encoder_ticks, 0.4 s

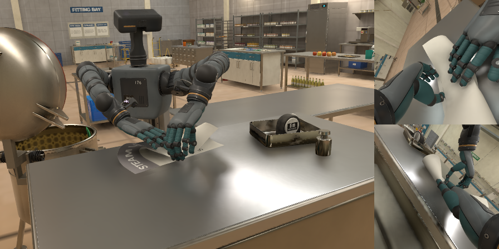R joints 112 -19 -137 49 -164 -30 -65, 499 247 1138, 6 28 -96, 23 93 29, 30, tips 56 104 75, 27 143 96, 5 154 102, -17 145 97, -39 122 85. L joints -51 129 40 60 135 -52 -37, 567 378 1185, 6 9 -99, -90 44 -1, 46, tips 15 -20 124, 21 -81 126, 4 -81 125, -13 -80 122, -27 -82 109. Torso joints 846. Camera 1368 670 1509, -91 -32 -28, -32 95 -4
3320,1836,489,2600,182,1705,1309,30,56,104,75,27,143,96,5,154,102,-17,145,97,-39,122,85,1463,3511,2504,2732,3579,1462,1632,46,15,-20,124,21,-81,126,4,-81,125,-13,-80,122,-27,-82,109,846

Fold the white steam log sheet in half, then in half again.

3305,1832,488,2596,180,1714,1300,29,55,104,75,26,144,97,5,153,102,-17,145,97,-39,123,85,1468,3515,2514,2694,3586,1422,1612,48,15,-15,124,21,-80,125,4,-79,125,-13,-80,122,-27,-82,109,845
